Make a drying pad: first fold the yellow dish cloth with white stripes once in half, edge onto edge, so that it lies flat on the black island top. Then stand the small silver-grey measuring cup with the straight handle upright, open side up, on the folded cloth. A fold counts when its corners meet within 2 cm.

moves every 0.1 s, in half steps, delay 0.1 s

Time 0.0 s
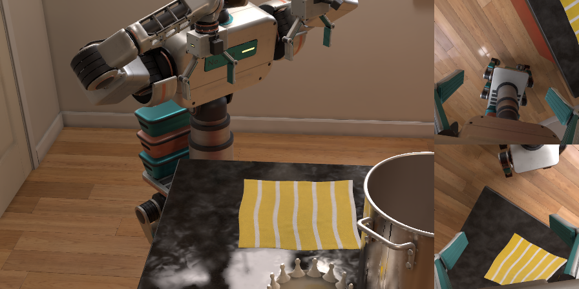C530 R488707689500600500579500562144e418671653 L561696726500600500422500438144e613657787

hold
R500506500 L502506498
R502522498502500502500e509524489 L502522496502500502500e506516496
R504542496e516546479 L504544494e513534489
R506562494e522568468 L506564494504500502500e521552484
R505572492502500502500e525578464 L507576491502500502500e526564478
R504572496502500502500e525580462 L504574496502500502500e528568476
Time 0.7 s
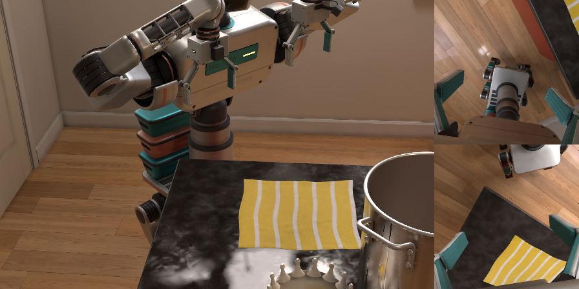C530 R489714688499600501579500562143e421680649 L562704725499600501422500438144e616663785

R502570498e527580462 L502570498e530570472
R500564500e529576462 L500562500e528566472
R500558500e529570464 L500558500e526562472
R498550502e530564468 L498550502e524558474
R498546504e532562467 L496544504e522556474
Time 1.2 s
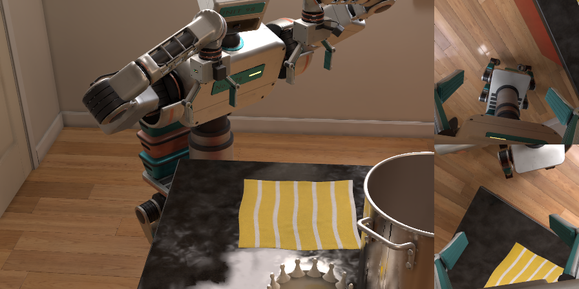C530 R489727688499600502579500562143e426694642 L562717725498600502422500438144e621676780

R496538504498500498500e534558469 L496536506498500498500e518552475
R494524506e526540478 L495520508
R494508506498500498500e517518491 L495506508496500496500
R494498506498500498500e504504498
Re504504498 L496498504
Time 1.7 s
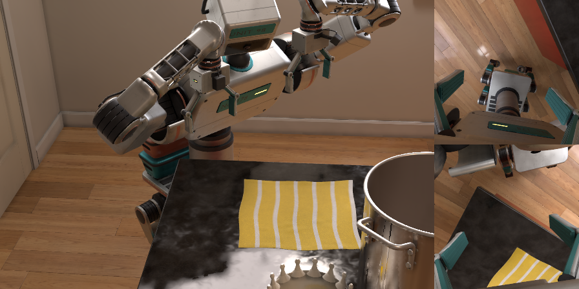C530 R488732689500600500579500562143e430701638 L561721726500600500422500438144e623682777

hold
hold
L500502500
R500500502500500500495
R512502495500504500500
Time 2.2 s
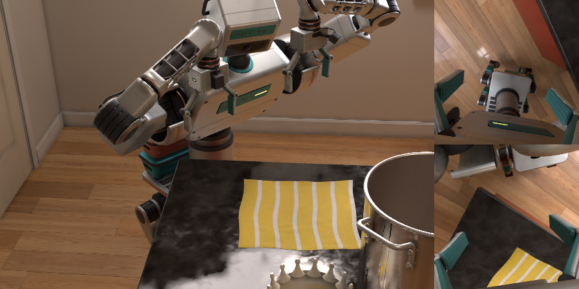C530 R488732689500600500579500562143e431702638 L561721726500600499422500438144e623682777

R529504486500512500483
R554504474500522500500
R579504464500534500489
R599506454500542500500
R612508449500548500487
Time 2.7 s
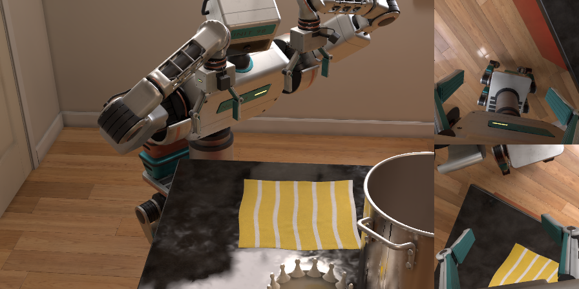C530 R497732685500600500586500552115e437701637 L561721726500600500422500438144e623682777

R616508447500550500500
R618508445500552500488
R620508445498552498500
R622510443498552498488
R622510445498552498500
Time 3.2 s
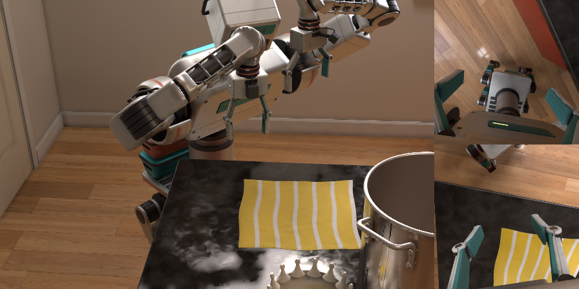C530 R519734675499600501598501521086e452700638 L561721726500600500422500438144e623682777

R620508445498552498487
R620506445498552498500
R620506445498552498488
R620508445498552498500e594504523
R620508445498552498488
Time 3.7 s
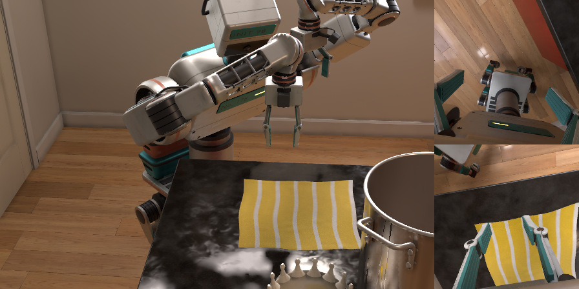C530 R542735664499600501599501486054e469699641 L561721726500600500422500438144e623682777

R620508445498552498500
R620508445498552498489
R618506447498550498500
R614506449498548498496
R597506456498542496500
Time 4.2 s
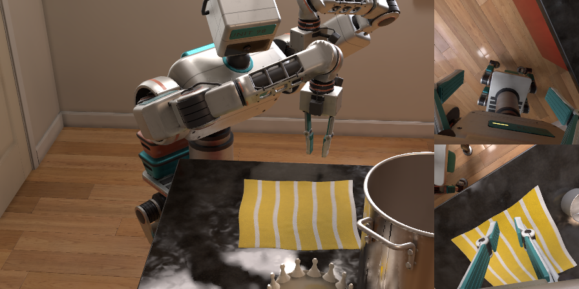C530 R565736654499600501588502453027e489699650 L561721726500600500422500438144e623682777

R575504464498534496500
R550502476498522496500
hold
hold
hold
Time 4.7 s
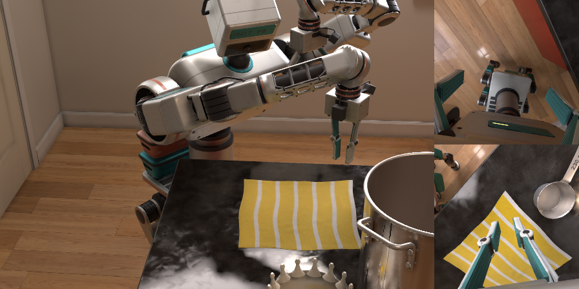C530 R577737648500600501578500438026e498699656 L561721726500600500422500438144e623682777

hold
hold
R504516504
R507532510
R511558515
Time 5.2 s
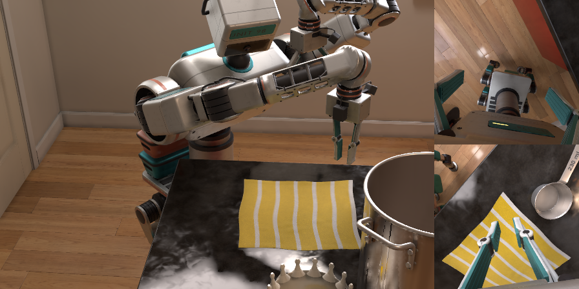C530 R578739649500600500578500438026e498700656 L561721726500600500422500438144e623682777

R516576521e506554475
R516584521e508562473
R513584519
R509572513
R507558508
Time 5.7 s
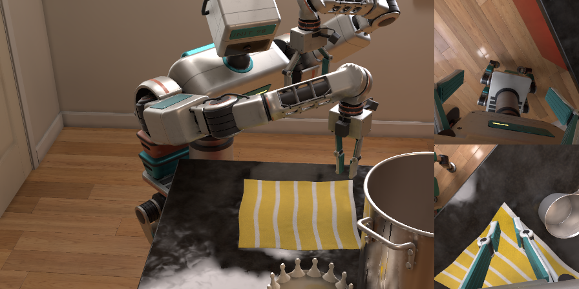C530 R581754652500600500578500438026e499711651 L561722726500600500422500438144e623682777

R502544504
R500532502
R500522500
hold
hold
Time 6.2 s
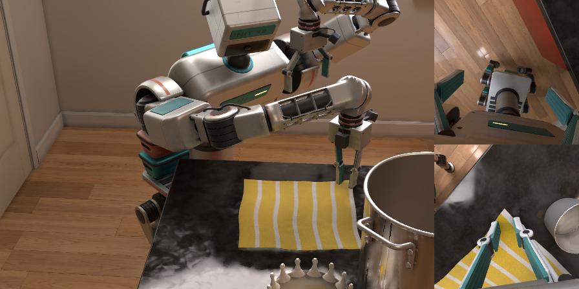C530 R581760653501600500578500438026e499715649 L561721726500600500422500438144e623682777

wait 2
R496504502500500500490
R494504506500500500490
R491504509500500500490
R489504509500500500492
R489504509500500502492
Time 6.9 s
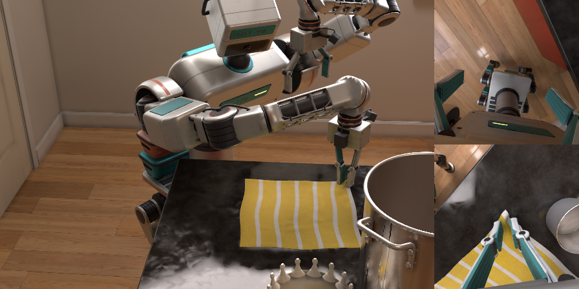C530 R580760653501600500578499438016e498715648 L561722726500600500422500438144e623682777

R489504509500500502493
hold
hold
hold
R500500500502500500495
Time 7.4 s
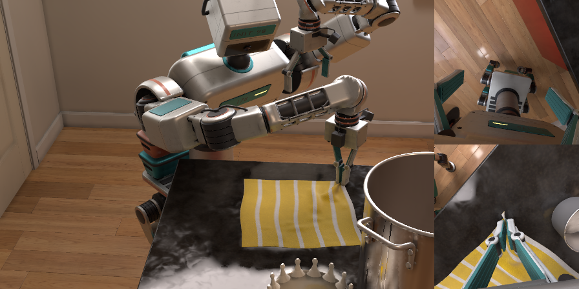C530 R579760655500600500578500438003e497715648 L561722726500600500422500438144e623682777

hold
hold
R500500500500500500500
hold
hold
hold
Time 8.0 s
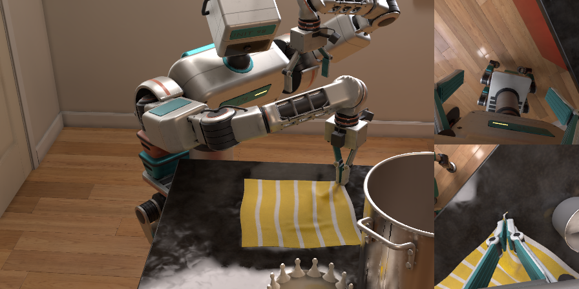C530 R579760655500600500578500438002e497715648 L561721726500600500422500438144e623682777

hold
R496490500502494496500
R492476503504488494500
R480456506507478487500
R469440508509472483500
R455434511510464479500
